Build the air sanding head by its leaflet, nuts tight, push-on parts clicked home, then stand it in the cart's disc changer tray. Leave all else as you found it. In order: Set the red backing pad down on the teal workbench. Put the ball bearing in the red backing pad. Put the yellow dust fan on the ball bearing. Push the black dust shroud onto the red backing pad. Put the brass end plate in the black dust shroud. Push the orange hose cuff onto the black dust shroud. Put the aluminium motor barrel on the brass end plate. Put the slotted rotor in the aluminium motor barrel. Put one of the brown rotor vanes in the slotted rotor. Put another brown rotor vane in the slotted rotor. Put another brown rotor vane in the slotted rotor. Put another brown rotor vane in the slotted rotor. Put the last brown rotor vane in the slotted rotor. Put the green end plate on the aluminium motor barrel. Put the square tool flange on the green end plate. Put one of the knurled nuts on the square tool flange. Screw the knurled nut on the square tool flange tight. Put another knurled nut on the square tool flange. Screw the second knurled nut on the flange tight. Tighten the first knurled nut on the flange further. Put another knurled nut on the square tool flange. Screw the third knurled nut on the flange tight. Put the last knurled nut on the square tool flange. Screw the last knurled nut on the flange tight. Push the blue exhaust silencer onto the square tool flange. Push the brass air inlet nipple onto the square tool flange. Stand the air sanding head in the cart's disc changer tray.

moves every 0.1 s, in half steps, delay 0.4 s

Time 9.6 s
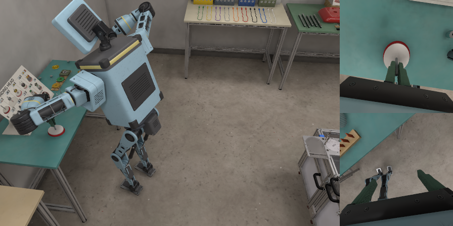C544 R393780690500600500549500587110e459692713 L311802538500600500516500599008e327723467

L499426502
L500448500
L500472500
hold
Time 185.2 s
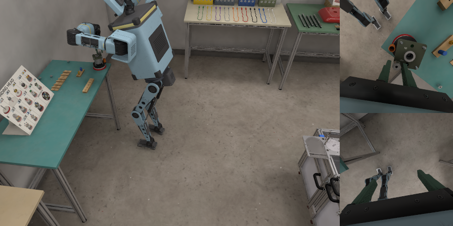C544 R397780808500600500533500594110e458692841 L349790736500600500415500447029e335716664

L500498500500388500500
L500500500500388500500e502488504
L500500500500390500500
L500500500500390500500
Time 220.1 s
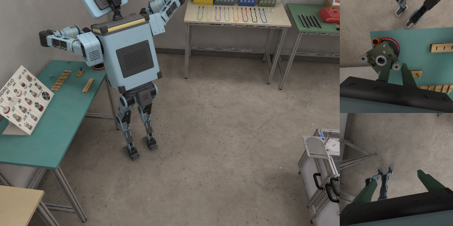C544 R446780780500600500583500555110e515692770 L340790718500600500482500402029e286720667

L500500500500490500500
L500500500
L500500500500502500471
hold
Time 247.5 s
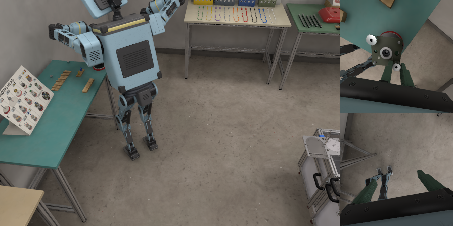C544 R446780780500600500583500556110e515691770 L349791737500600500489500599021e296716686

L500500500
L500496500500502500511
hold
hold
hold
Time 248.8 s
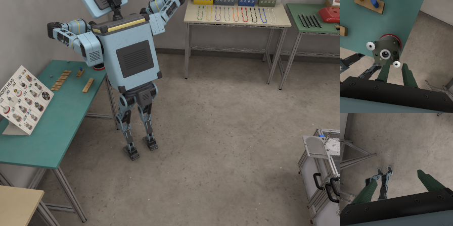C544 R446780780500600500583500556110e515691770 L346784735500600500497500600032e294712682

L411512459499464502500e471506421
L411518459499462502500e476512422
L411526459500462500500e481516425
L412532457500464500500e486518428
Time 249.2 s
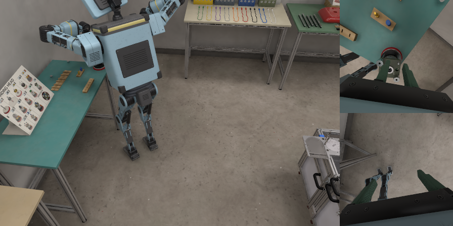C544 R446780780500600500583500556110e515692770 L329783726501600500472500596038e286712665

L410534456499464502500
L411532459499462502500
L409536458500462500500
L411534459500464500500
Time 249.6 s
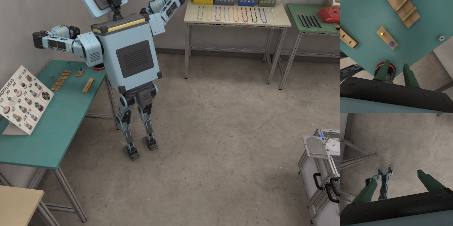C544 R446780780500600500583500555110e515692770 L310789717500600500446500584038e282715648

L411534459500464500500
L411534459499462502500
L411534459499462502500e502506469
L411534459502462501500
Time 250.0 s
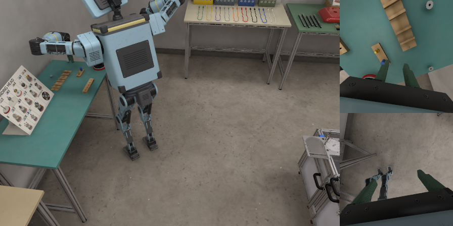C544 R446780780500600500583500556110e515691770 L291796707501600500425500566038e281720635

L411532459502464501500
L417530460499466502500
L424530464499468502500
L438524472500474500500
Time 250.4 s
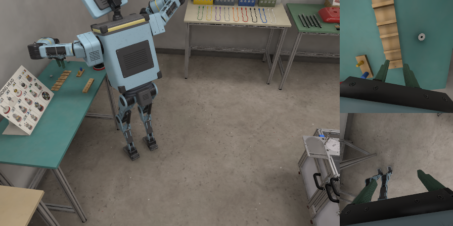C544 R446780780500600500583500555110e515692770 L271803698500600500409500542038e281722627

L455516479500482500500
L475508491
hold
hold
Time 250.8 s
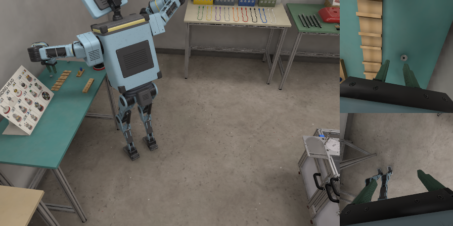C544 R446780780500600500583500556110e515692770 L255809690501600500402501520038e282725625

L502500501500498500500
hold
hold
L502516501
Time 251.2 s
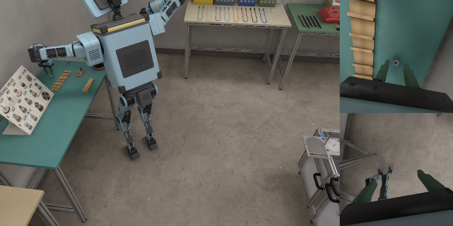C544 R446780780500600500583500556110e515692770 L252810688500600500401500517038e282725625

L501530503499502502500
L501534503
L501528503
L500518500
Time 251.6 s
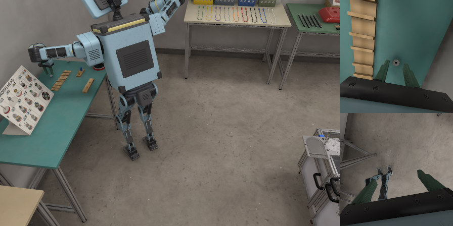C544 R446780780500600500583500556110e515692770 L252812689500600500401500516038e282726625

hold
hold
L500500500500500500462
hold
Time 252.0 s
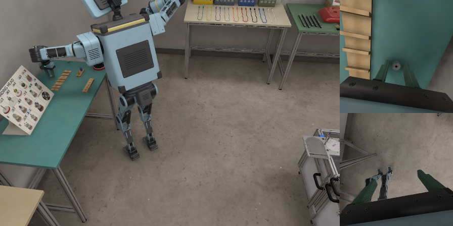C544 R446780780500600500583500556110e515692770 L252818689500600499401500517038e281728628

hold
hold
hold
hold
L504480500500498500500e500486496
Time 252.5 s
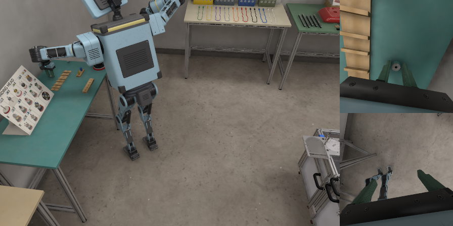C544 R446780780500600500583500556110e515692770 L252818689500600499401500517021e281728628

L513460505500494500500
L532452516502484501500
L554460526500474500500
L568464534500468500500
L574468535500464500500
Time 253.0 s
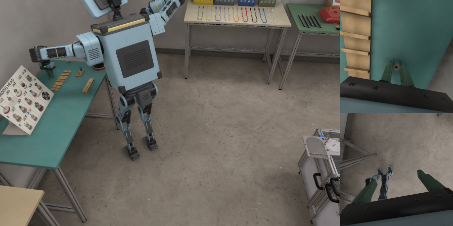C544 R446780780500600500583500556110e515691770 L253815689499600500401500515021e282725626

L578470537500464500500
L577470539501464498500
L578470537501464498500e497484533
L576470536501462498500
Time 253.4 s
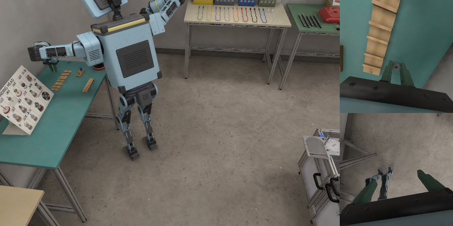C544 R446780780500600500583500555110e515691770 L265806695499600500400499496021e282723626

L576470536500462500500
L576470536498462499500
L577468539500464500500
L578470537500464500500
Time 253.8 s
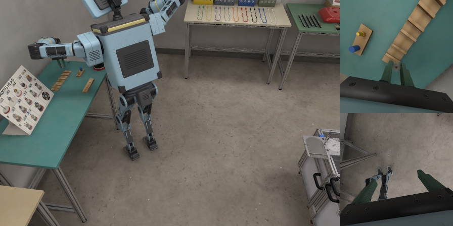C544 R446780780500600500583500555110e515691770 L281800704499600500405500469021e281720632

L578470537501464498500e505480556
L576470536501462498500
L576470536500462500500
L576470536500464500500
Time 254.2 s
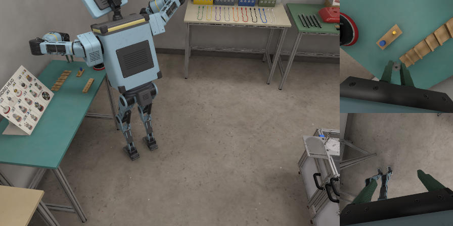C544 R446780780500600500583500556110e515691770 L298793712499600500417499444021e281718642

L577476539500464500500
L575482538500464500500e522484570
L573490534501464498500e523486564
L564496529501468498500
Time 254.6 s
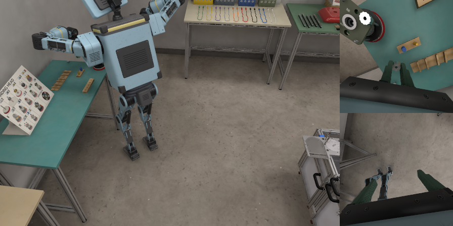C544 R446780780500600500583500555110e515692770 L314787720499600500435500424021e283714655

L547506522500476500500
L532512516500486500500
L516510509501492498500
hold
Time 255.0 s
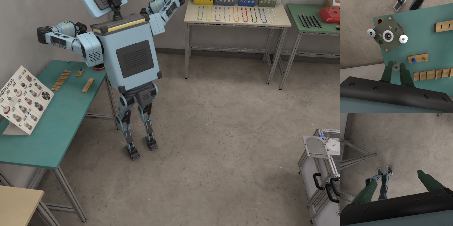C544 R446780780500600500583500556110e515691770 L330783728500600500458500409021e288711669

hold
hold
hold
L500504500
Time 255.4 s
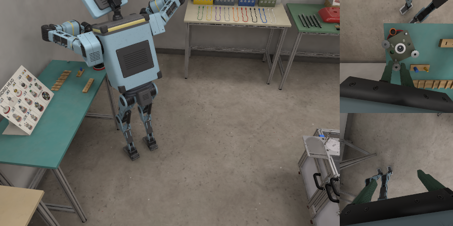C544 R446780780500600500583500556110e515691770 L336785732500600500467500406021e289713673

L500508500
L500512500
L500512500
L500512500
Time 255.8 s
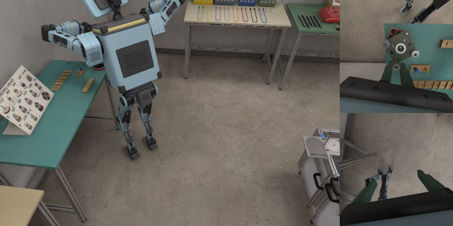C544 R446780780500600500583500556110e515691770 L336785731500600500467500406021e289713673

L500510500
L500510500
L500508500
L500508500
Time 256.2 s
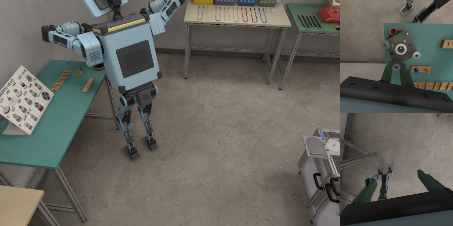C544 R446780780500600500583500556110e515691770 L336788732500600500467500406021e289714673

L500510500
hold
L500500500
hold
